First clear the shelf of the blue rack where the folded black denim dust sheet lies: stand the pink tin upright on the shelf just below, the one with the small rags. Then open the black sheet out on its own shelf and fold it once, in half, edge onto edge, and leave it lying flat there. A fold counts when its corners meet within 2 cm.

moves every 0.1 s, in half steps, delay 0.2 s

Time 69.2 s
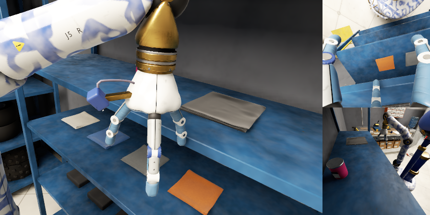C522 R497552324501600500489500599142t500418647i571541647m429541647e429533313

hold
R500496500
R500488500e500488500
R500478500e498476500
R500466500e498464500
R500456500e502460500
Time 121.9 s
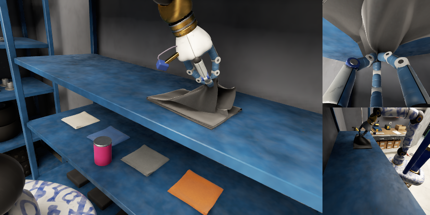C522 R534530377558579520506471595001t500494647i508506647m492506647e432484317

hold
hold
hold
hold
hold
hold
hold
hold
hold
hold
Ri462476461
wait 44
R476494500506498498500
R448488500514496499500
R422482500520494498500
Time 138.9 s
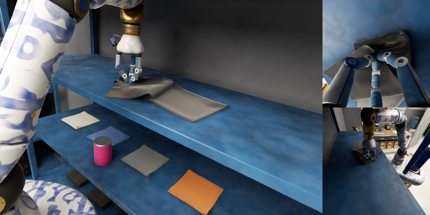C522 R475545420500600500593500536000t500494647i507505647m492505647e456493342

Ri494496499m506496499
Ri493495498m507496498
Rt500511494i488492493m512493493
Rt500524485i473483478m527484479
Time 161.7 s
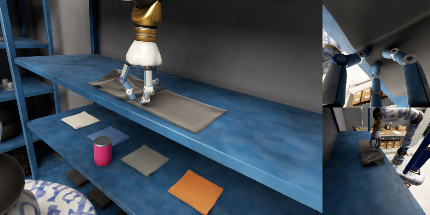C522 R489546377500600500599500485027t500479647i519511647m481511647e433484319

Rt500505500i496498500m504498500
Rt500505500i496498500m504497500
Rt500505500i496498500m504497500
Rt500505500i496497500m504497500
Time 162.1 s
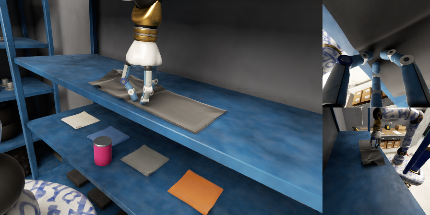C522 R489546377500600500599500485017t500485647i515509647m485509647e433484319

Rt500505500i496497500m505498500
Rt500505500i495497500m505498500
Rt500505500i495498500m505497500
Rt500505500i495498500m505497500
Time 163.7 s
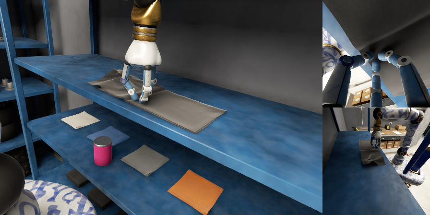C522 R489546376500600500599500485029t500477647i519511646m481511646e432484319

Rt500499500
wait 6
R500502500
R500504500
R500504500
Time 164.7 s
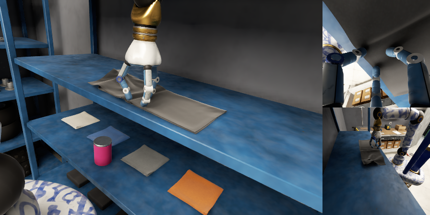C522 R489546376500600500599500485046t500469647i527515647m473515647e432484319

hold
hold
Rt500505500i495497500m505497500
hold
Rt500505500
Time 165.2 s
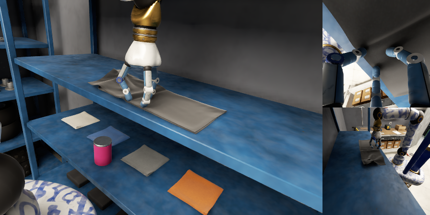C522 R489546376500600500599500485046t500469647i527515647m473515647e432484319

Rt500505500i495497500m505497500
Rt500505500i495497500m505497500
Rt500505500i495497500
Rt500505500i495497500m505497500
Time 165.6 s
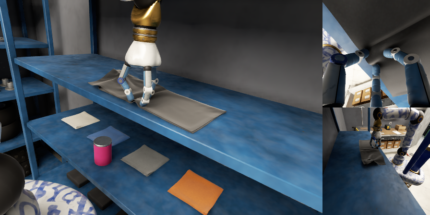C522 R489546376500600500599500485031t500476647i520512647m480512647e432484319

Rt500505500i495497500m505497500
Rt500506500i495497500m505497500
Rt500506500i494497500m505497500
Rt500506500i494497499m505497500
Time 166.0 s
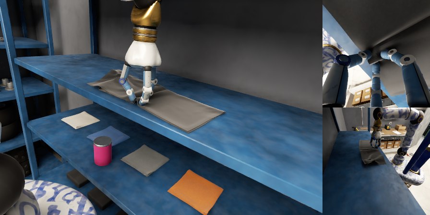C522 R489546376500600500599500485020t500482647i516509647m484509647e432484319

Rt500506500i493496499m505497500
Rt500506500i494496499m505497500
Rt500506499i494496499m506497499
Rt500507499i493496499m506497499
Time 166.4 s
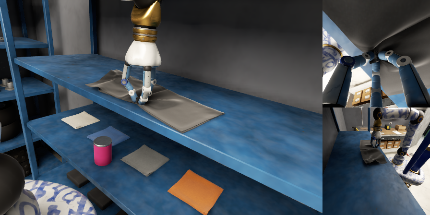C522 R489546376500600500599500485009t500488648i511506648m489506648e432484319

Rt500503499i493496499m503499499
Rt500503498i496498498m503498498
Rt500516491i480489487m519488488
Rt500528482i467481471m533481473
Rt500535474i460477458m540476460
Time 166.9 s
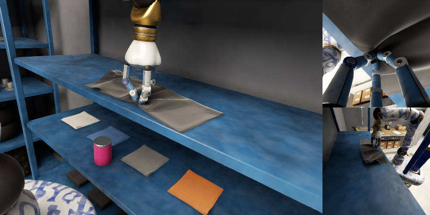C522 R489546376500600500599500485006t500489648i509505649m490506648e432484319

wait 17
Ri462477460
Rt500525482i469481471m530481472
Rt500501494i493495490m507495491
Rt500480499i517509498m484508499
Rt500475500i523512499m478512500
Rt500474502i526515502m475514502
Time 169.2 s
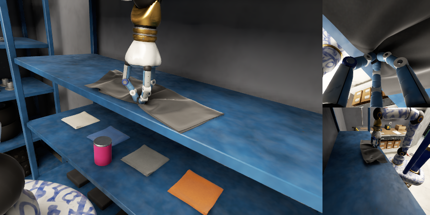C522 R489546376500600500599500485005t500489645i508505646m491506645e432484319

Rt500489501i514508502m487507502
Rt500498501i504502501m496502501
Rt500500501
Rt500508498i489494497m510494497
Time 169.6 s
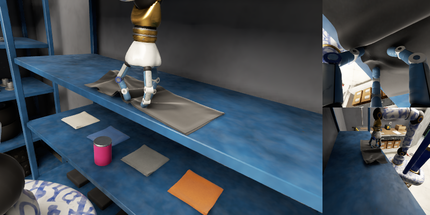C522 R489546376500600500599500485056t500464646i531518646m469518646e432484319

Rt500515495i481489493m519489493
Rt500513496i484491494m516491494
Rt500496501i506504502m494504502
Rt500489504i513508505m486508505
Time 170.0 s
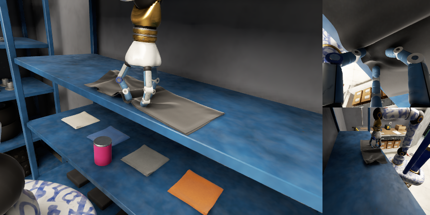C522 R489546376500600500599500485037t500472645i522513644m478513644e432484319

Rt500490503
hold
hold
hold
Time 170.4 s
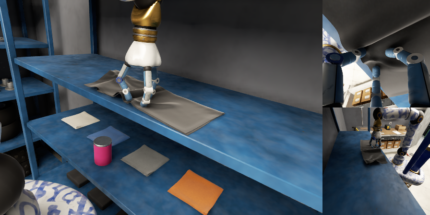C522 R489546376500600500599500485049t500467646i528516646m472516646e432484319

Ri501500500
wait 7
R498486500504500496500t500504500i496498500m504498500
R496474502509500493500t500507498i491495497m509495497
R494472502515500487500t500520493i475486489m525486489
R492480503521500484500t500530486i465479477m536479477
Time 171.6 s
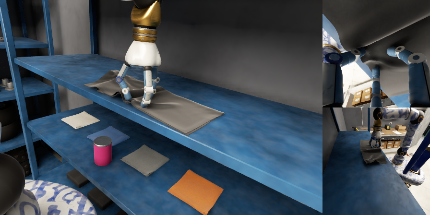C522 R489545376501600502599499485048t500469646i528516646m472516647e430484318

R483482511531498484500t500499501i501500501m499500501
R472478522539496489500t500485506i518510509m482510509
R453474540543492493500
R437472555540488497500t500491503
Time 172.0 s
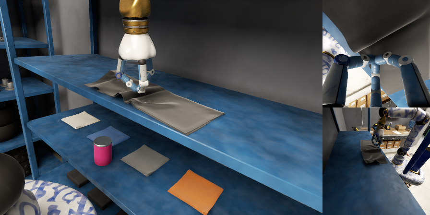C522 R486540379511597520599492485008t500485641i509504639m491504639e415485314

R429472565538486497500
R426470568534486497500
R426470568528488496500
R429470567524488496500
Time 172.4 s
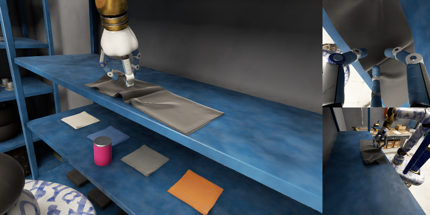C522 R473534391511587548599492491042t500471647i525514646m475514646e404488308

R439476557520490496500
R457484541514492497500
R476492522508496499500
hold
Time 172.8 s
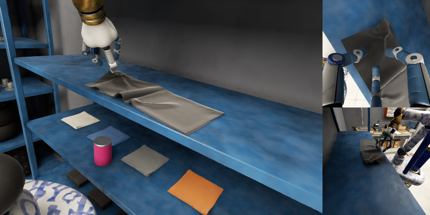C522 R459529404510578562599489497042t500471647i525514646m475514646e400490305

hold
hold
hold
Re515496487
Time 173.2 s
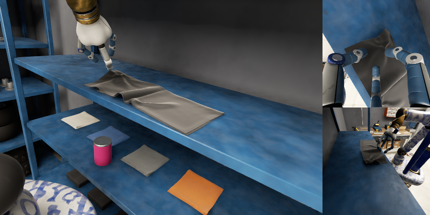C522 R457528406510577563599489498042t500471647i525514646m475514646e400490305

Re526494478
R500500500e528494476
Re519496485
hold
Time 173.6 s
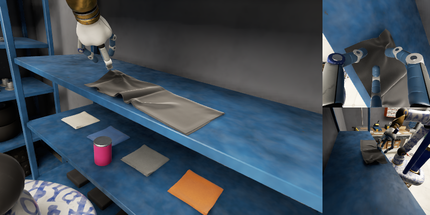C522 R457528406510577564599489498042t500471647i525514646m475514646e404489301

hold
R488516503488498501500t500502500i498499500m502499500
R475532506472494502500t500505499i495498499m505497499
R469542510458492503500t500502500i499500500m501499500
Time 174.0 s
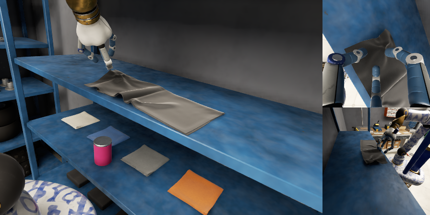C522 R456529406509579561599490499042t500471647i525514646m475514646e406488302

R469544510450492504500t500505498i495497498m505497498
R473540510445492506500t500499501i501500501m499501501
R481532511447494506500
R489524509457496507500t500497501
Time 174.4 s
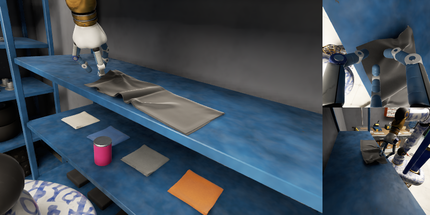C522 R450538407505595531599493507033t500475646i521512645m479512645e417485313

R496516506467498505500t500499500
R498510502478498504500
R498508502486498503500
R498508500490500501500
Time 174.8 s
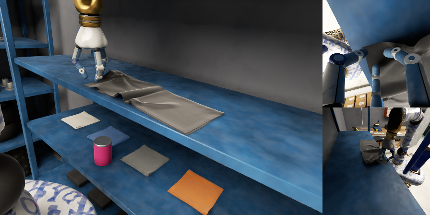C522 R448542408501600506599498510038t500473647i523513647m477513647e435484324

R498512500492500501500
R500516500
R500518500498500502500
R500512500
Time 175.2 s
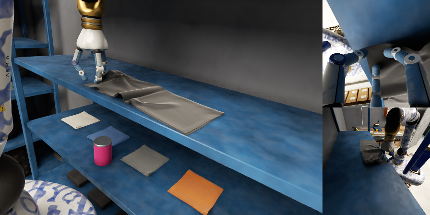C522 R448544408500600501599500510038t500473647i523513647m477513647e439485327

hold
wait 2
Rt500503500i497499500m503498500
Rt500505500i495498500m505497500
Rt500505500
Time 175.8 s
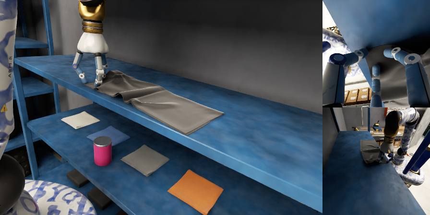C522 R448546408500600500599500510037t500473647i523513647m477513647e439485327

Rt500505500i495497500m505497500
Rt500505500i495497500m505497500
Rt500505500i495497500m505497500
Rt500505500i495497500m505497500
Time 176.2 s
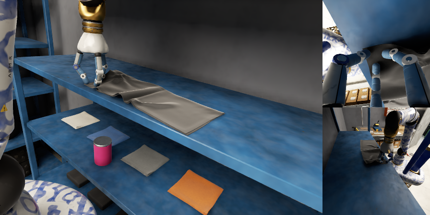C522 R448546408500600500599500510025t500479647i518510647m482510647e439485327

Rt500505500i495497500m505497500
Rt500505500i495497500m505497500
Rt500505500i495497500m506497500
Rt500505500i495497500m506497500
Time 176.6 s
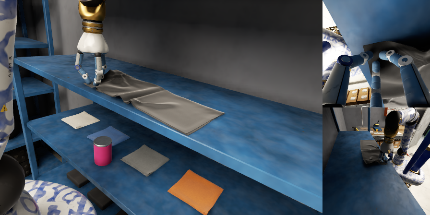C522 R448546408500600500599500510012t500485647i512507647m488507647e439485327

Rt500505500i495497499m506497499
Rt500505500i495497499m506496499
Rt500506500i495497499m506496499
Rt500506499i494497499m506496499
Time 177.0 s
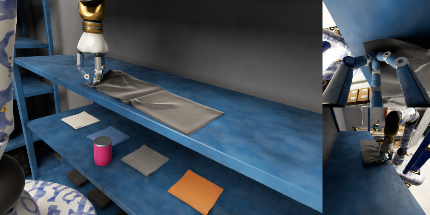C522 R448546408500600500599500510001t500491647i507504647m493504648e439485327

Rt500507499i493496499
Rt500509495i489494494m512493493
R500502502t500516491i482489487m519489486
R495498516t500507494i491494491m511493491
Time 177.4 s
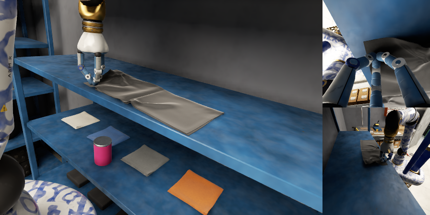C522 R448546408500600500599500510000t500493649i506504649m495504649e439485327

R488492527t500491498i506503497m494503497
R490492521t500480499i517510498m482510498
R495496508t500481500i517511500m482511500
Rt500486500
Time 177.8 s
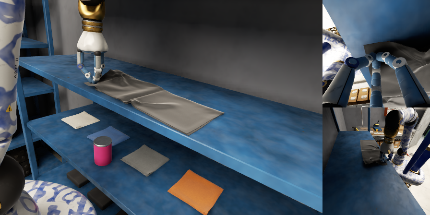C522 R447545411500600500599500510002t500490646i508504646m493504646e442486331

Ri507504501m493504500
Rt500498500
hold
hold
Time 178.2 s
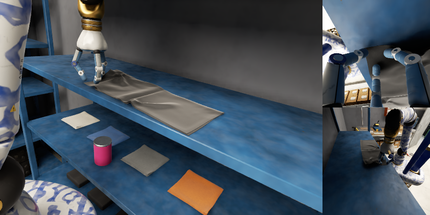C522 R446545412500600500599500510039t500472646i524514647m476514646e443486331

hold
hold
R500500500
R500506500
R500512500
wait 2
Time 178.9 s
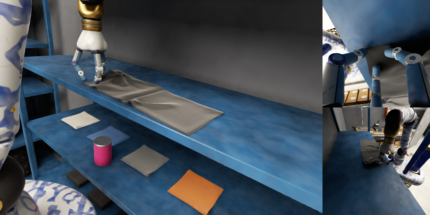C522 R446546412500600500599500510040t500472647i524514647m476514646e443486331

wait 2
Rt500505500i495497500m504498500
hold
Rt500505500
Rt500505500i495497500m504498500
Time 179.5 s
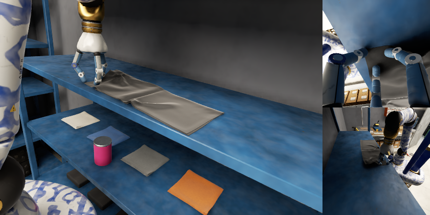C522 R446547412500600500599500510036t500474647i522513647m477513646e443486331

Rt500505500i495497500m504498500
Rt500505500i495497500m504498500
Rt500505500i495497500m504497500
R500502500t500505500i495497500m504497500
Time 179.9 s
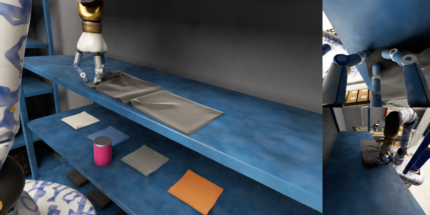C522 R446547412500600500599500510025t500480647i517510647m482511646e443486331

Rt500505500i495497500m504497500
Rt500505500i495497500m505498500
Rt500505500i495497500m505498500
Rt500505500i495497500m505498500
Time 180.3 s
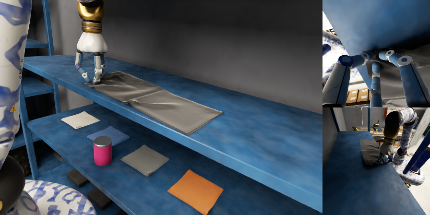C522 R446547412500600500599500510013t500486647i512507647m485508647e443486331

Rt500505500i495497500m505497500
Rt500505500i495497500m505497500
Rt500506499i498499499m505497499
Rt500502499m506496499
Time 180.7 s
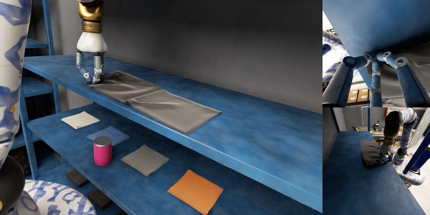C522 R446546412500600500599500510004t500491648i508505648m490506647e442486331

Rm507496498
Rt500509496i490493495m509494495
Rt500522488i475485482m524486482
Rt500532477i463479465m535480466
Rt500535473i460477458m539478459
Rm538478460
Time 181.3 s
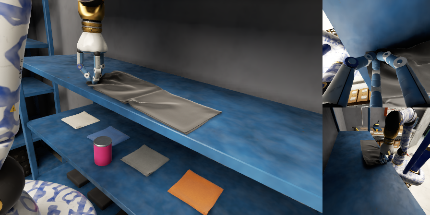C522 R446546412500600500599500510001t500492647i507505648m492505647e443486331

Ri461477459
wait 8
R508492505510500497500
R515480509525500494500
R521466512537500491500
R523460514543500489500
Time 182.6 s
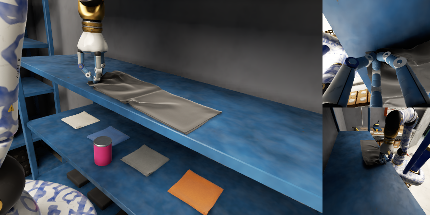C522 R448545413501600508599498510000t500493647i507505647m493505647e439485327

R525460516545500487500
R525462518547500488500
R527458520547502486500
R532452523547502486500
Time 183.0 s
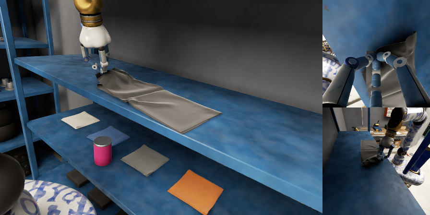C522 R453537418509592539599487508000t500493647i507505647m493505647e422484316

R540444533545502485500
R549438542543502483500
R554436548540502481500m537478461
R552440550538504481500
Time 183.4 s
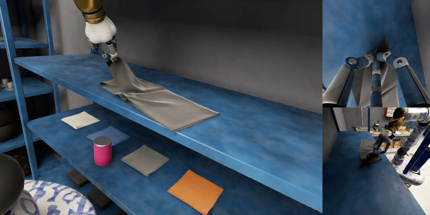C522 R461525425518573566597475501000t500493647i507505647m493505647e415485311

R545450544531504484500
R532462533523502490500
R517478517512500495500
hold
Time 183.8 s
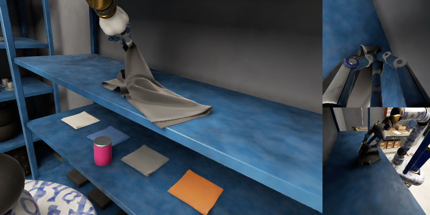C522 R471513434526555579594466493000t500493647i507505647m493505647e418485313

hold
hold
hold
hold
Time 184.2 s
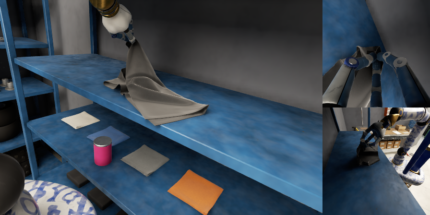C522 R472512435527553580593465492000t500493647i507505647m493505647e419484313

hold
R516506521496500500500
R534516547490502499500
R553528570484502501500
R558534579480502502500
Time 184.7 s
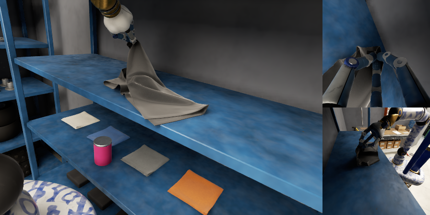C522 R475514440527556578593465493000t500493647i507505647m493505647e425484317

R556546577473500508500
R550562574467500511500
R543568568461502513500
R534566557457502513500
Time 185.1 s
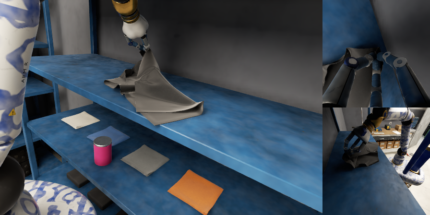C522 R486524455524572565595469499000t500493647i507505647m493505647e453490336

R525558544465500511500
R518548531477500508500
R512540523488500503500
R511536519
